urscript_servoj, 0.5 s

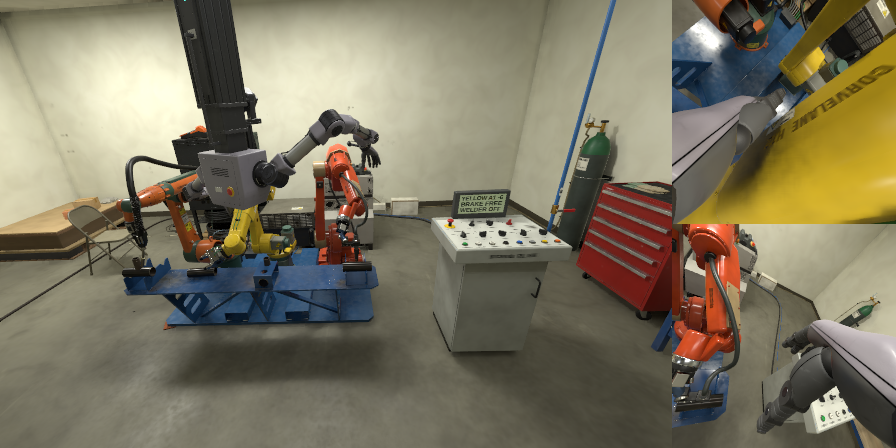R joints -28 138 82 -33 32 170, 593 -425 1381, 0 0 -100, 100 0 0, 96, tips 15 -12 123, 26 105 124, 5 106 125, -16 106 122, -40 102 103. L joints -5 60 75 88 -54 82, 450 589 1003, 51 -74 -43, -16 -57 80, 26, tips 55 -104 75, 30 -140 101, 5 -150 106, -20 -145 98, -44 -122 85. Torso joints 624. Base. Camera -887 -1141 1744, 77 50 -40, 52 -85 -5
servoj([-0.4839, 2.4149, 1.4261, -0.5673, 0.5562, 2.9603]) # right
rq_move(0) # right
set_thumb([0.015, -0.012, 0.123]) # right
set_index([0.026, 0.105, 0.124]) # right
set_middle([0.005, 0.106, 0.125]) # right
set_ring([-0.016, 0.106, 0.122]) # right
set_little([-0.040, 0.102, 0.103]) # right
servoj([-0.0802, 1.0424, 1.3055, 1.5368, -0.9357, 1.4320]) # left
rq_move(185) # left
set_thumb([0.055, -0.104, 0.075]) # left
set_index([0.030, -0.140, 0.101]) # left
set_middle([0.005, -0.150, 0.106]) # left
set_ring([-0.020, -0.145, 0.098]) # left
set_little([-0.044, -0.122, 0.085]) # left
set_torso([0.624])
set_base([0.000, 0.000, 0.0000])

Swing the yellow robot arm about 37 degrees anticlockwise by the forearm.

servoj([-0.1286, 1.0328, 1.4154, 1.4479, -0.8846, 1.5877]) # left
set_index([0.030, -0.143, 0.097]) # left
set_middle([0.005, -0.153, 0.102]) # left
set_ring([-0.021, -0.144, 0.098]) # left
